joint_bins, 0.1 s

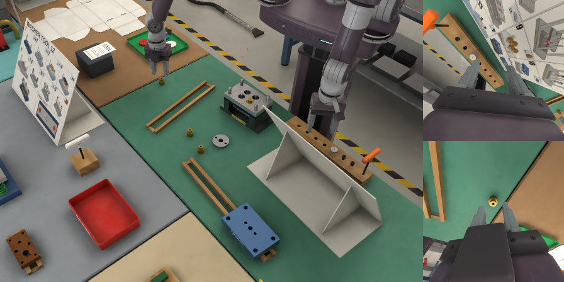R joints 45 56 29 71 1 25 -69, 369 -499 914, 0 1 -100, 40 -92 -1, 39. L joints 1 23 36 101 0 19 -151, 402 196 1033, 0 0 -100, 50 -86 0, 60. Torso joints 880. Base. Camera 1348 444 1974, -55 -39 -74, -58 82 0

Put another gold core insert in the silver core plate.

128 129 128 127 128 128 128 107 128 128 128 128 128 128 128 163 128 128 128 128
